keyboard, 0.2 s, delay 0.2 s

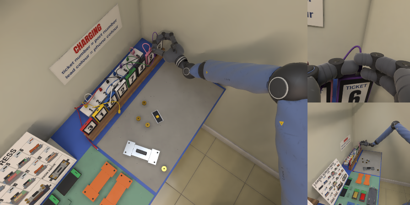R 31 875 699, -58 8 81, 80 -10 59, 0, tips 0 -12 157, 15 1 157, -15 14 163. Base. Camera 1880, 1 94 35, 100 -1 0

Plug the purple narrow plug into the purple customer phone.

> d1 f3
